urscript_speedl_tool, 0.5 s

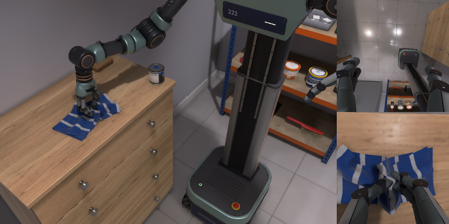R -323 811 872, -6 99 -10, -59 -12 -80, 0, tips 0 -10 145, 12 4 147, -12 4 146. L 395 478 512, 0 100 0, -80 0 60, 126, tips 0 75 145, 12 -74 147, -12 -74 147. Camera 854, -1 68 73, 100 1 0

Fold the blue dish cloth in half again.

speedl(in_tool([0.022, 0.045, -0.113, -0.70, 0.05, 0.00]), a=5) # right
rq_move(255) # right
set_thumb([0.000, 0.000, 0.000]) # right
set_index([0.000, 0.000, 0.000]) # right
set_middle([0.000, 0.000, 0.000]) # right
speedl(in_tool([-0.002, 0.001, -0.001, 0.00, 0.00, 0.00]), a=5) # left
rq_move(0) # left
set_thumb([0.000, 0.000, 0.000]) # left
set_index([0.000, 0.000, 0.000]) # left
set_middle([0.000, 0.000, 0.000]) # left
